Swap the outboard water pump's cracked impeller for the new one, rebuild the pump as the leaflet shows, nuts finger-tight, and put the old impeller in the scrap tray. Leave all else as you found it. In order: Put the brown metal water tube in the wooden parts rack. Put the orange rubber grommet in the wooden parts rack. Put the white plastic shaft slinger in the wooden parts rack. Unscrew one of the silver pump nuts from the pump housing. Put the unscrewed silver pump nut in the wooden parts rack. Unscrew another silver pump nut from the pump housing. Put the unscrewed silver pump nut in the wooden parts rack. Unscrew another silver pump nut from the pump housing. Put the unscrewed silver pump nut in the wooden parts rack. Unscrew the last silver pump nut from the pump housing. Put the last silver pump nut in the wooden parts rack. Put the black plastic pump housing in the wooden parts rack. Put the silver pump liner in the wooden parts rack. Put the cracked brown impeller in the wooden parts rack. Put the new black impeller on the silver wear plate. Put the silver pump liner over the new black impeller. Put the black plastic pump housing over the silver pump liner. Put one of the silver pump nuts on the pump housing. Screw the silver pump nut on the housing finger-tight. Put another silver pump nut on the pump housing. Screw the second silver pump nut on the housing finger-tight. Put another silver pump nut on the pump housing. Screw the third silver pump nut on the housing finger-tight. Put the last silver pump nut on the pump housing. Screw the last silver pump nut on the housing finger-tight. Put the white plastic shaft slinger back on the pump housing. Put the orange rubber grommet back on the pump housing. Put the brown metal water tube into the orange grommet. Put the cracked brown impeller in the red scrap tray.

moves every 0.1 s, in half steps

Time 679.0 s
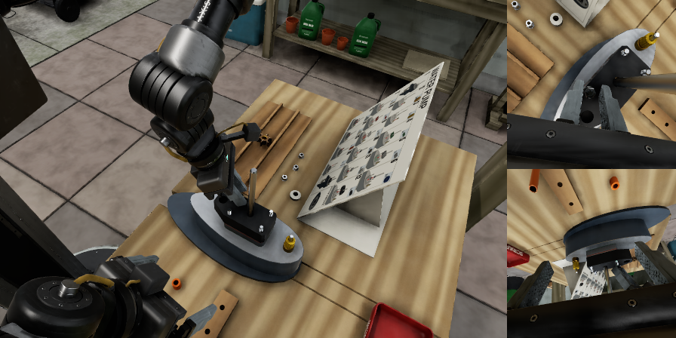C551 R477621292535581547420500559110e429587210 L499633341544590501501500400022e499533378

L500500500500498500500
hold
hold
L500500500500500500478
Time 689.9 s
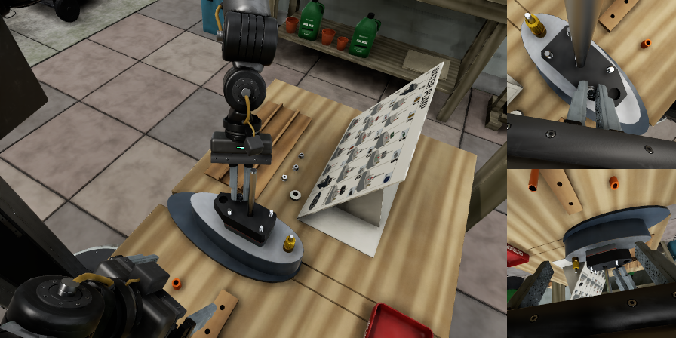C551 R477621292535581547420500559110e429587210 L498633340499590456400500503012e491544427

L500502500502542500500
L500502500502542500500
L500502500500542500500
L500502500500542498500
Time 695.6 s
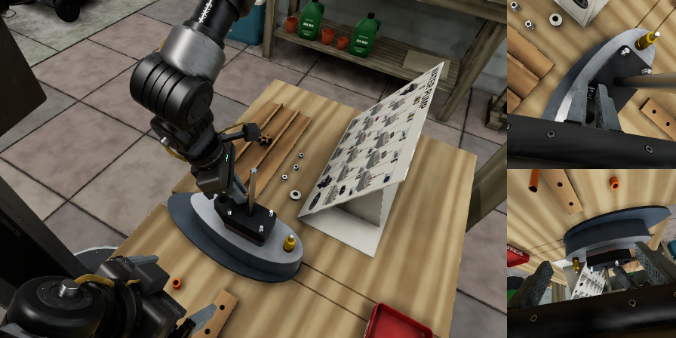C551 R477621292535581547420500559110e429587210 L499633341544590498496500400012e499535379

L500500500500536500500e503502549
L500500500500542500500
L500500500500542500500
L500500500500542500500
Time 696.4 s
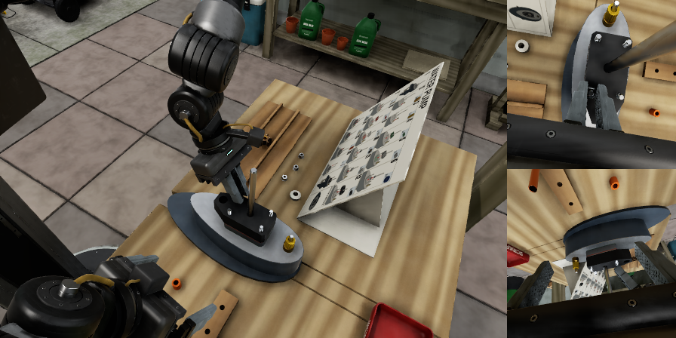C551 R477621292535581547420500559110e429587210 L499633341536590474442500419012e498540406

L500502500500542500500
L500500500500542500500
L500500500500542500500e482506550
L500500500500544500500
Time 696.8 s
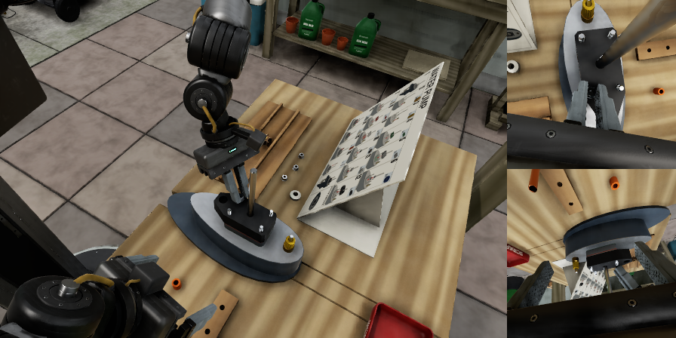C551 R477621292535581547420500559110e429587210 L499633340526590465420500440012e495543418

L500500500500534500500
hold
hold
hold
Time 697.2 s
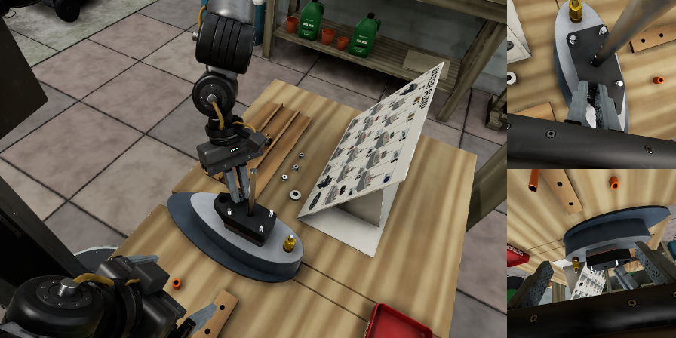C551 R477621292535581547420500559110e429587210 L498633340522590462414500449012e493544422

L500500502500518500500
L500500502500534500500
L500500502500542500500
L498500502500542498500
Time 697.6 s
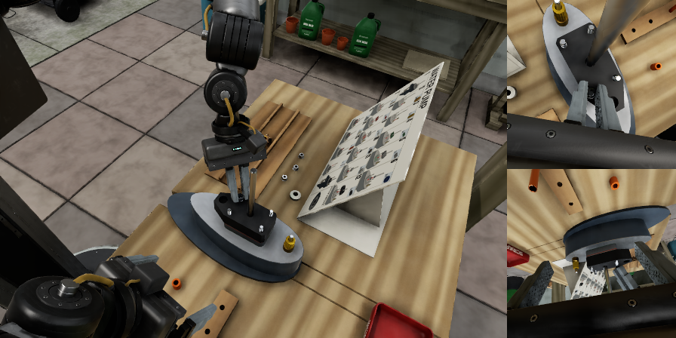C551 R477621292535581547420500559110e429587210 L498633340513590458405499470012e492545426

L498500502500542498500
L498502502502542500500
L498502500502542500500e503492494
L498502500500542500500
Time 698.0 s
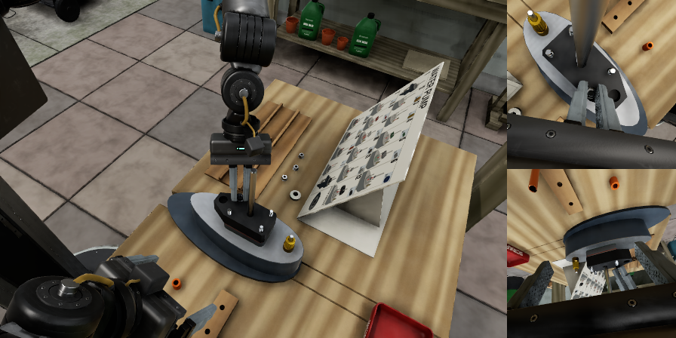C551 R477621292535581547420500559110e429587210 L498633340500590456400500499012e491544427

L498500500500542500500
L498500502500542500500
L498500502500542498500
L497500504500542498500
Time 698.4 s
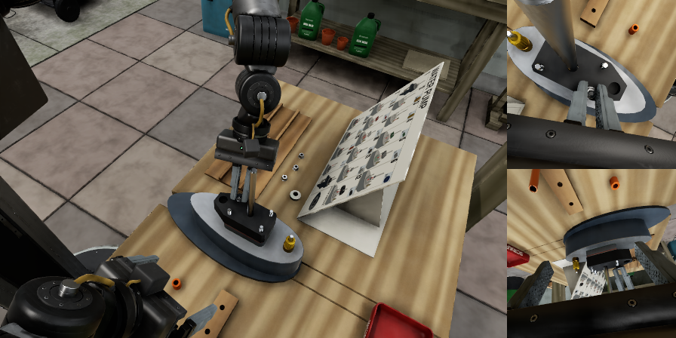C551 R477621292535581547420500559110e429587210 L497633340487590458404500528012e492543425

L499500504500542498500e512484472
L500502502500540500500
L500502502502526500500
hold
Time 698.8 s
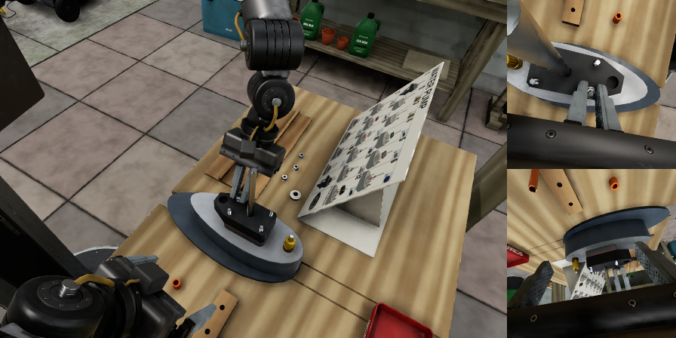C551 R477621292535581547420500559110e428587210 L497633340478590462413500549012e494541419

hold
hold
hold
L502500502500500500514
L502500502500500500510
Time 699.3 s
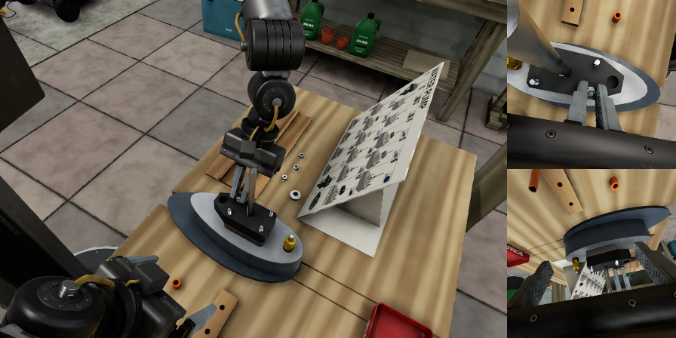C551 R477621292535581547420500559110e428587210 L497633340478590462413500550013e494541419

hold
L500500500
L500500498500490498500
L500500498500474498500
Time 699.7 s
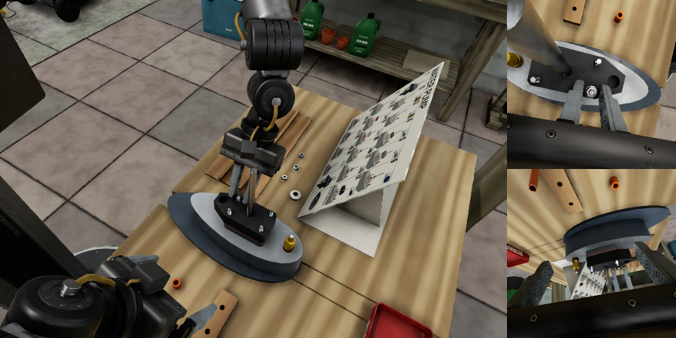C551 R477621292535581547420500559110e428587210 L498633340480590461411500546022e494541420

L500498498500462500500
L500498500500458500500
L502498498500458500500
L502500498500458500500
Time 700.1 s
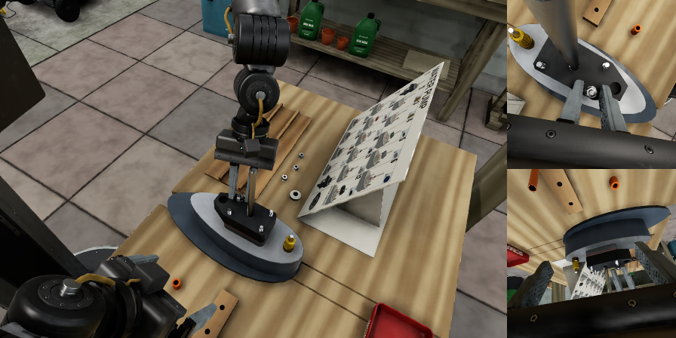C551 R477621292535581547420500559110e428587210 L498633340492590457402500518022e492543424

L500498498500458500500
L500498500500456500500
L500500500500458500500
L500502500500458500500e502502498
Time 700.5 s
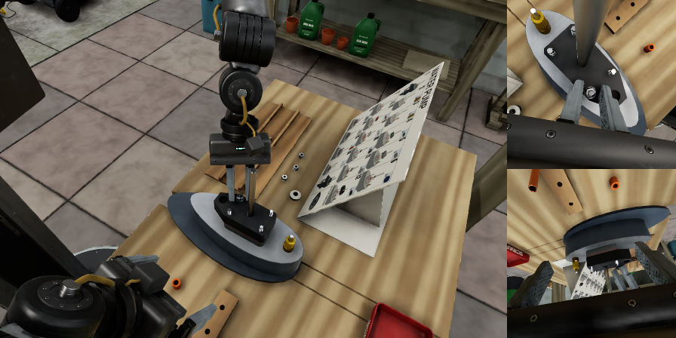C551 R477621292535581547420500559110e428587210 L498633340505590457401500488022e491545427

L502500498500458500500
L502498498500458500500
L502500500500458500500
L502500502500458498500
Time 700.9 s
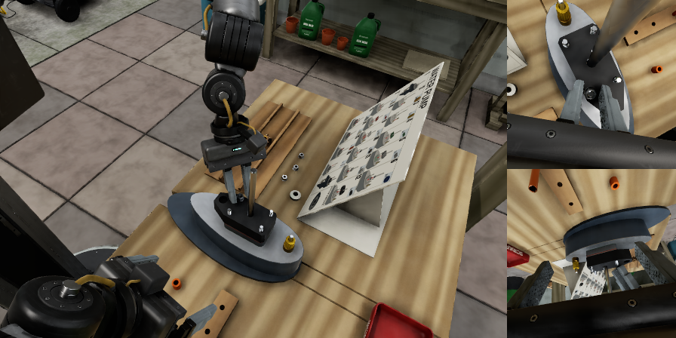C551 R477621292535581547420500559110e428586210 L498633340518590460409500459022e492545425

L500500502500458500500e508494473
L500500502500458500500
L502500500500458500500
L502498500500458500500
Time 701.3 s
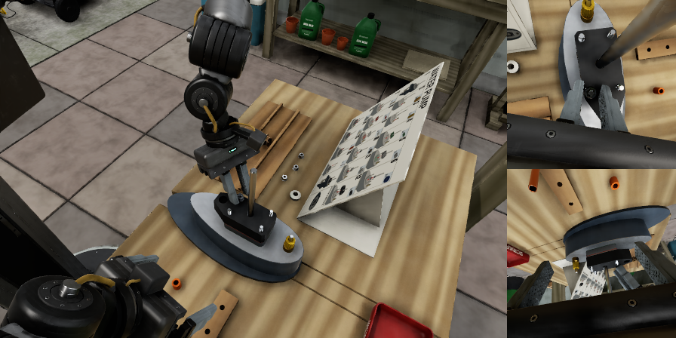C551 R477621292535581547420500559110e428587210 L499633340529590467425500434022e494544419

L500498500500458500500
L500500502502458500500
L500500502502458500500e519478426
L502500500500456498500
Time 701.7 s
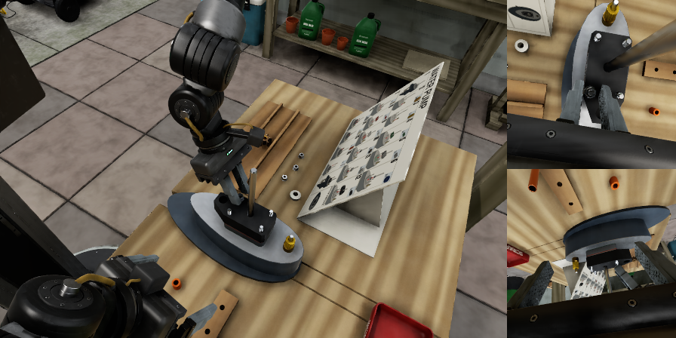C551 R477621292535581547420500559110e428587210 L499633341537590477447500415022e498541407

L502500500500458498500
L502500502500458500500
L502500502500456500500
L500500502502456500500
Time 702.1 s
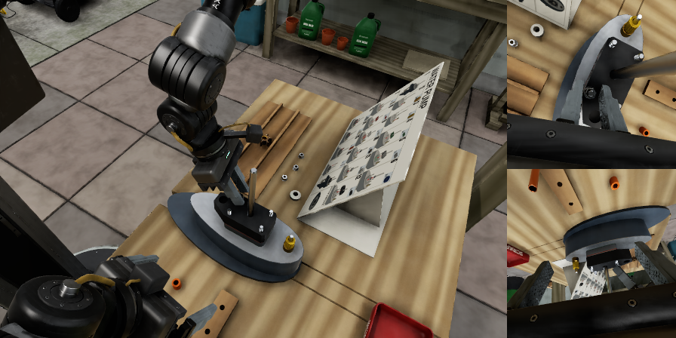C551 R477621292535581547420500559110e428587210 L499633341543590488475499403022e500538393

L498500500502458500500e500480421
L500500500500458500500e494468420
L502500502500466500500e493466438
hold
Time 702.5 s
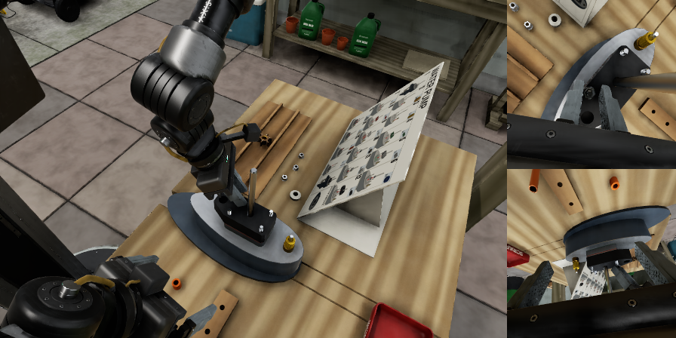C551 R477621292535581547420500559110e428587210 L499633341544590500500500400022e499532378

L498498502500494500500
hold
L500500500
L500500500502500500478
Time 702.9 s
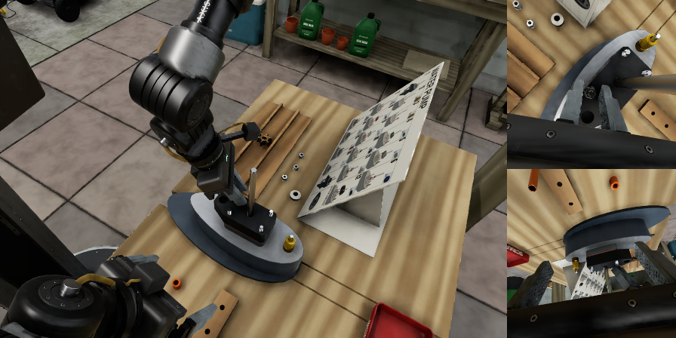C551 R477621292535581547420500559110e428586210 L499633341544590500501500400022e499532377

hold
L500500500500500500500
L500500500
L500500498500504500500
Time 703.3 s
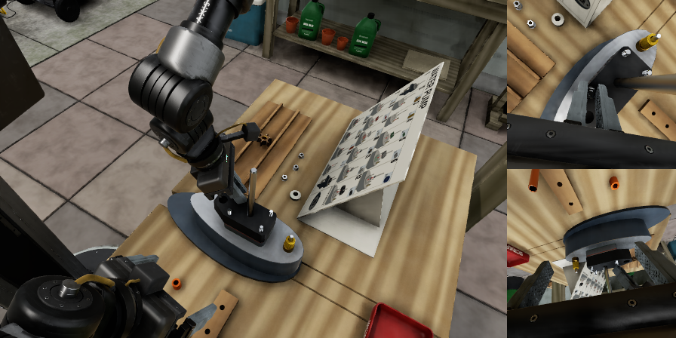C551 R477621292535581547420500559110e428586210 L499633341544590501501500400012e499532376

L500500498500516500500
L500502498500528500500
L501502496498534500500
L498502498498536500500
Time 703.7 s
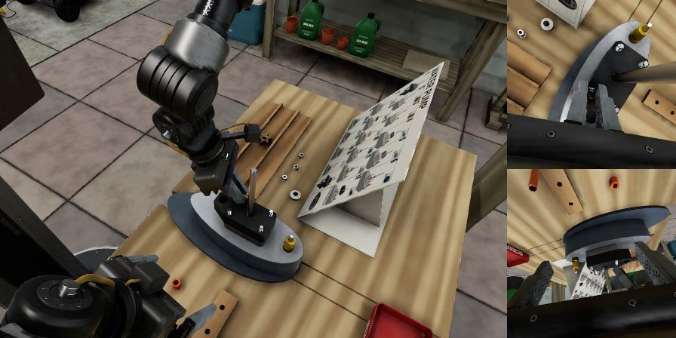C551 R477621292535581547420500559110e428586210 L499633341544590492482500402012e499533383

L498502498500538500500
L498502498500538500500
L498502498500538502500
L498502498500536502500
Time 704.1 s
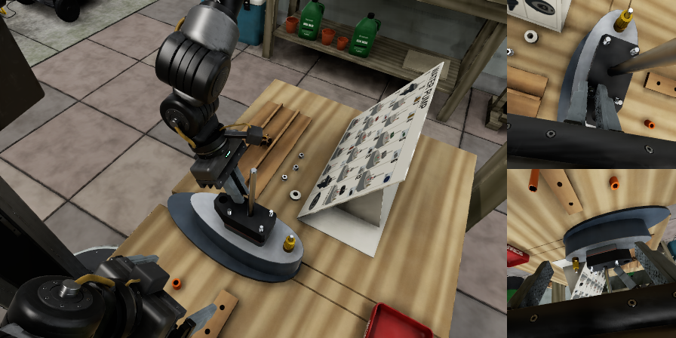C551 R477621292535581547420500559110e428587210 L499633341540590481457500410012e499536396

L498502498500522500500
hold
hold
L498502498500516502500e496502526
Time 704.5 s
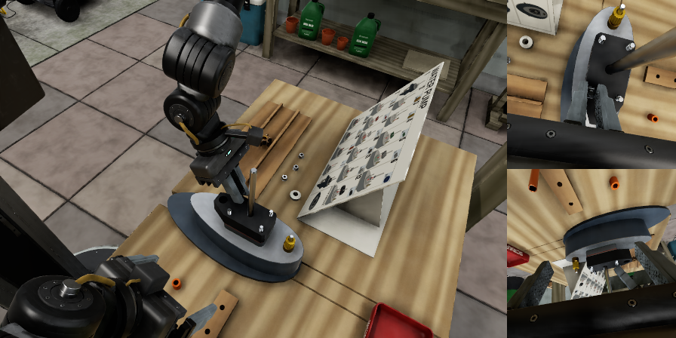C551 R477621292535581547420500559110e428587210 L499633341539590478450501413012e499537401

L498502498500530502500
L498502498500536502500
L498502500500536500500
L498502498500538500500
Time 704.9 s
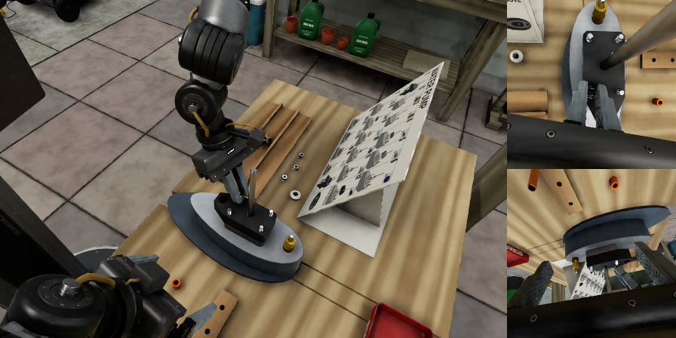C551 R477621292535581547420500559110e428587210 L499633340532590469430500428012e497539411

L498502498500538500500
L498502498500538500500
L498502498500534500500
L498502500500522500500
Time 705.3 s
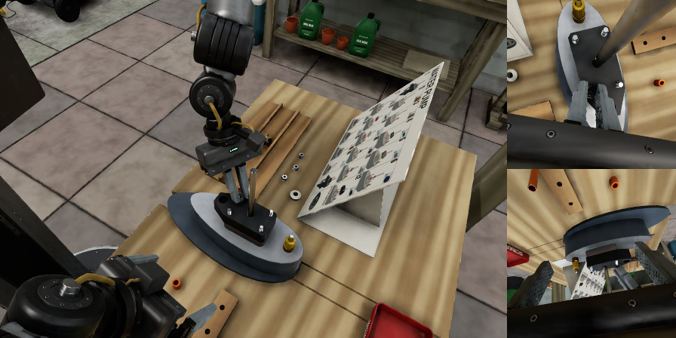C551 R477621292535581547420500559110e428587210 L498633340523590463415500448012e494541420

hold
hold
hold
hold
L498502500500514502500
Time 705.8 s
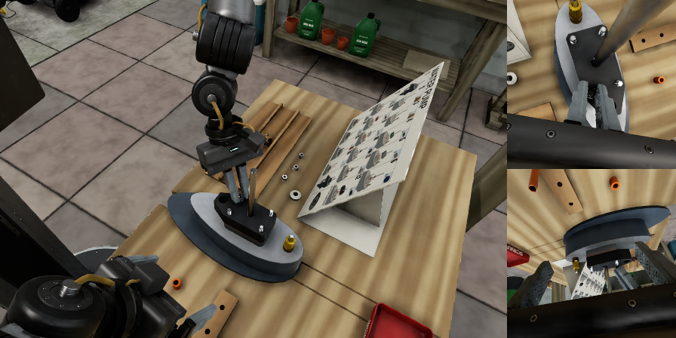C551 R477621292535581547420500559110e428587210 L498633340523590462414500449012e493542421

L498502500500528502500
L498502502500536500500
L498502502500538500500e494496513
L498502502500538500500
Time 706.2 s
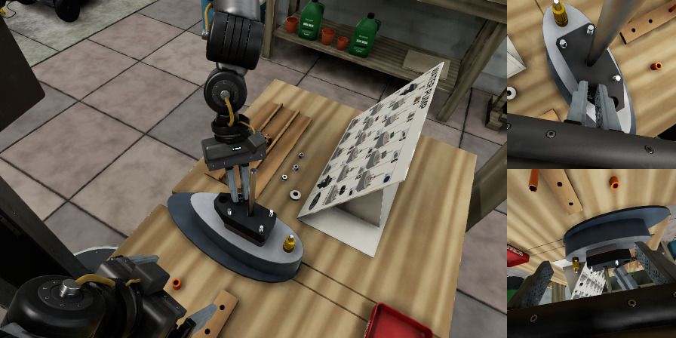C551 R477621292535581547420500559110e428587210 L498633340513590458405500470012e492542425

L497502504502536500500
L499502504502536500500
L499502504502534500500
L499502504500522500500
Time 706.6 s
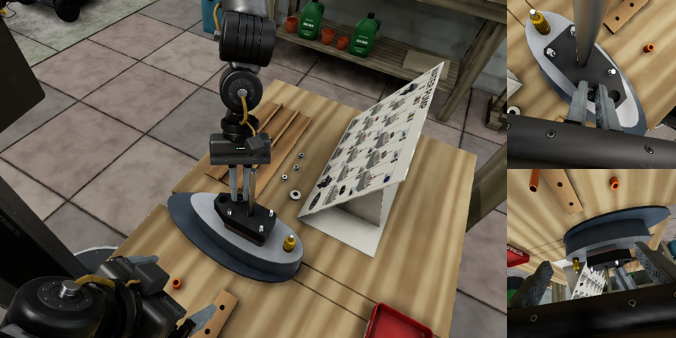C551 R477621292535581547420500559110e428587210 L498633340502590456400500495012e492541426

hold
hold
hold
L500502502502514500500
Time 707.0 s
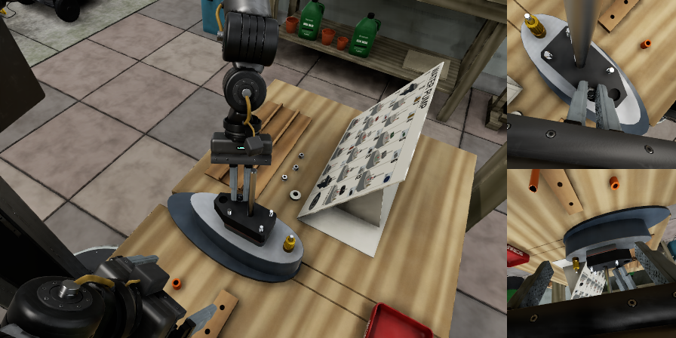C551 R477621292535581547420500559110e428587210 L498633340500589455400500499012e492542426

L500502502502528500500
L498502502502536500500
L497502504502536498500
L497502504502536498500
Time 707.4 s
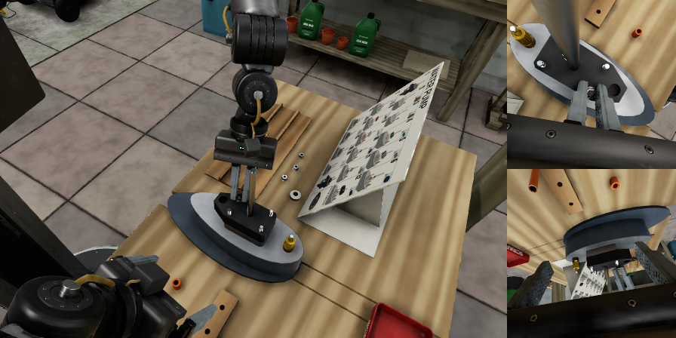C551 R477621292535581547420500559110e428587210 L498633340490590457402500521012e492541424

L499500504500538500500
L499500504500538500500e510486475
L499500504502534500500
L499500504502522498500
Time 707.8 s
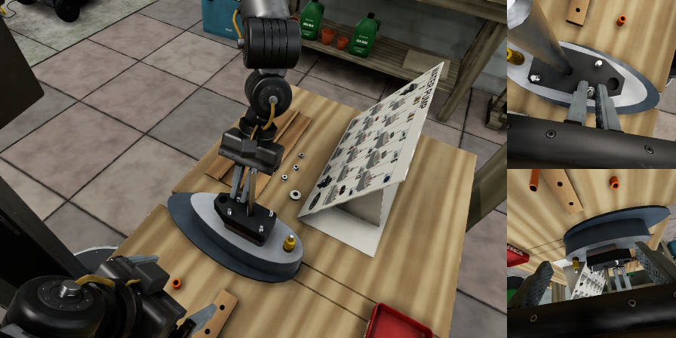C551 R477621292535581547420500559110e428586210 L497633340479589460411500546012e494539419

hold
hold
hold
L502500502500500500514
L502500502500500500510
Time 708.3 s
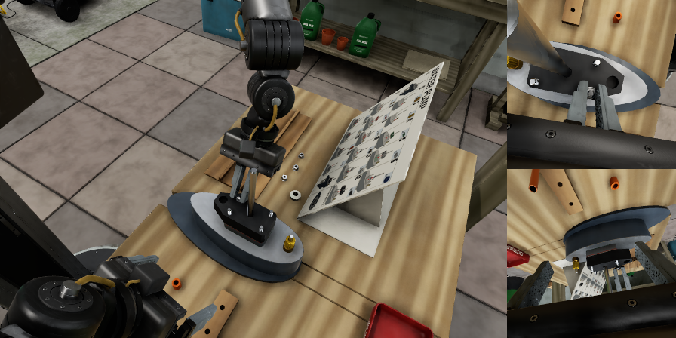C551 R477621292535581547420500559110e428586210 L497633340478590461413500549012e494538418

hold
hold
L500500500502490500500
L498500498502474500500
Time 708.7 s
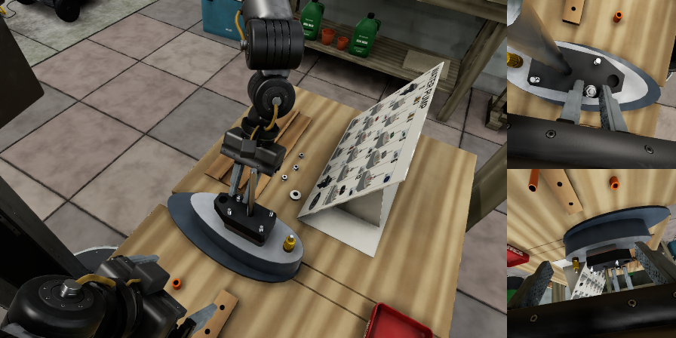C551 R477621292535581547420500559110e428586210 L497633341479590461412500547022e494538419

L500500498500464500500
L500500498498460500500
L502500500500456500500
L502500500500456500500
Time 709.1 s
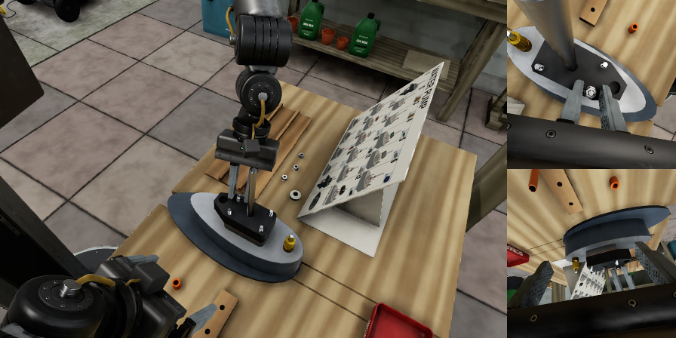C551 R477621292535581547420500559110e428586210 L498633340490590457402500522022e493541423

L502500498500458498500
L500498498500458498500
L500498500500458500500
L502500500500458500500e500498498
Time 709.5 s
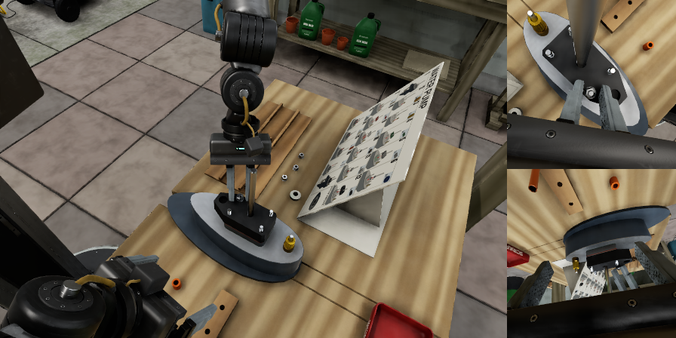C551 R477621292535581547420500559110e428586210 L498633340504590456400500492022e492542426

L504500501500458500500
L502500500500458500500
L502500500500458500500
L500500500500458500500
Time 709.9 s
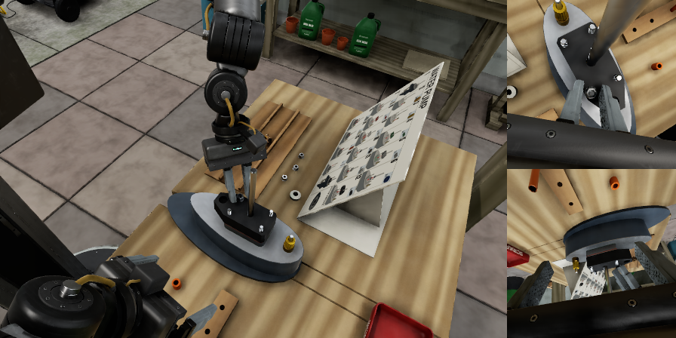C551 R477621292535581547420500559110e428586210 L498633340516590459407500462022e492542424

L500500500500458500500
L500500500500458500500
L500500500500458500500
L502500500500458500500e518484450
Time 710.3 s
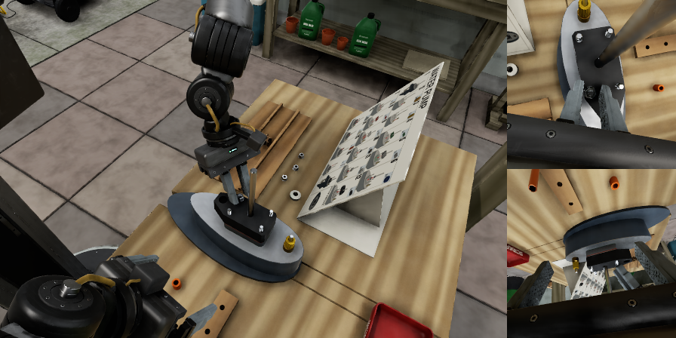C551 R477621292535581547420500559110e428586210 L499633341527590466422499437022e495542418

L502500500500458500500
L502498500502458500500
L500500502502458500500
L500500502500458498500
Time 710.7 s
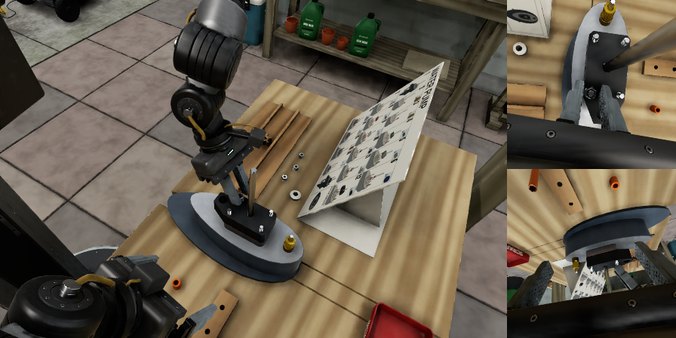C551 R477621292535581547420500559110e428586210 L499633341536590475444500417022e498538406

L500500502500456500500
L500500502500456500500
L500500500502458500500
L500498500502458500500
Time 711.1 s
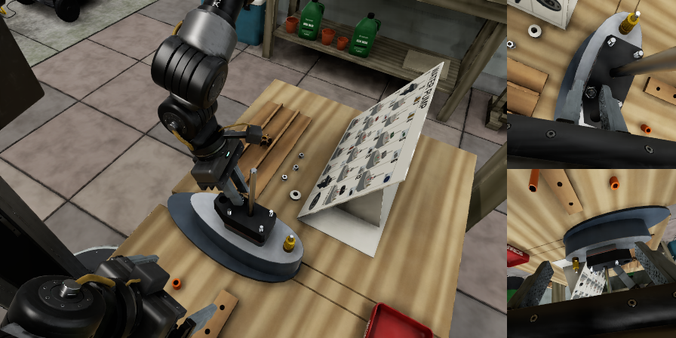C551 R477621292535581547420500559110e428586210 L499633341542590487471499404022e500536391

L500498500502458500500
L500500500500456500500
L500502500500466500500e496490445
L500500500500482500500
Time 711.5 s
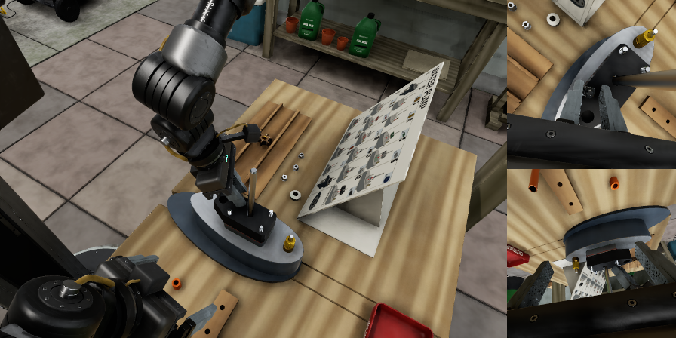C551 R477621292535581547420500559110e428586210 L499633341544590499499500400022e499533378

hold
hold
hold
L500500500500500500478
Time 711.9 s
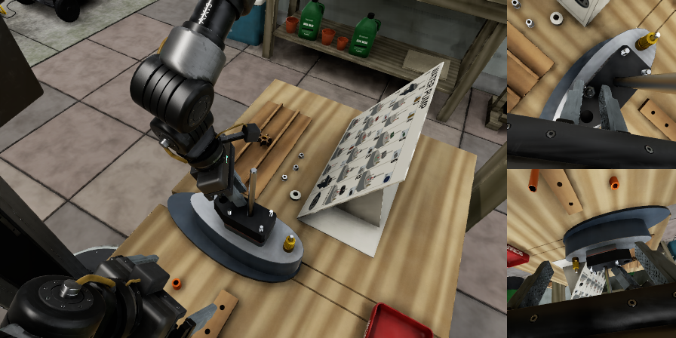C551 R477621292535581547420500559110e428586210 L499633341544590500501500400022e499533377

L500500500
hold
hold
L500500498500502500500
